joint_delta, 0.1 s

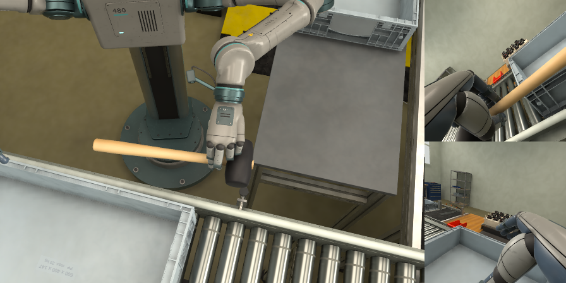R joints 150 59 52 91 96 48 -148, 641 -242 497, 38 49 -78, 92 -17 35, 93, tips 15 -10 122, 21 103 119, 4 105 123, -13 105 119, -28 102 98. L joints 134 66 70 115 -89 -65 63, 585 191 389, 38 -5 -92, -91 19 -38, 13, tips 16 -33 121, 24 -61 123, 7 -61 122, -8 -29 64, -17 -31 56. Torso joints 793. Camera 921 166 1235, -41 2 -91, 6 100 -1

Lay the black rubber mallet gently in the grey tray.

R501502500501500500500500 L490391496440482516558487t506464479i496520493m498518490r500500499l501500501
